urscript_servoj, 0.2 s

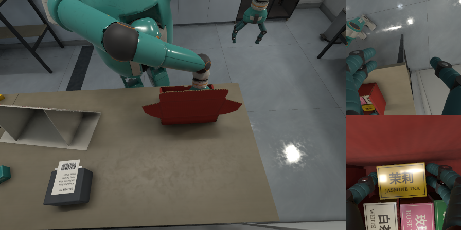R joints 106 10 -109 82 -99 67 40, 458 51 831, 34 -20 -92, -52 -85 0, 75, tips 0 -47 145, 12 44 147, -12 45 147. L joints 46 111 -47 124 -77 72 76, 308 425 972, 0 0 -100, 70 72 0, 88, tips 0 53 145, 12 -52 147, -12 -52 147. Torso joints 484. Base. Camera 742 -234 1491, -45 25 -86, 53 85 -4
servoj([1.8517, 0.1745, -1.9051, 1.4245, -1.7290, 1.1762, 0.6911]) # right
rq_move(104) # right
set_thumb([0.000, -0.047, 0.145]) # right
set_index([0.012, 0.044, 0.147]) # right
set_middle([-0.012, 0.045, 0.147]) # right
servoj([0.8038, 1.9446, -0.8217, 2.1666, -1.3427, 1.2577, 1.3248]) # left
rq_move(78) # left
set_thumb([0.000, 0.053, 0.145]) # left
set_index([0.012, -0.052, 0.147]) # left
set_middle([-0.012, -0.052, 0.147]) # left
set_torso([0.484])
set_base([0.000, 0.000, 0.0000])

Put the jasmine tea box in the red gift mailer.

servoj([1.9145, 0.2163, -1.8607, 1.4856, -1.6855, 1.2191, 0.6877]) # right
rq_move(100) # right
set_thumb([0.000, -0.048, 0.146]) # right
set_index([0.012, 0.045, 0.147]) # right
rq_move(77) # left
set_base([0.000, 0.000, -0.0001])
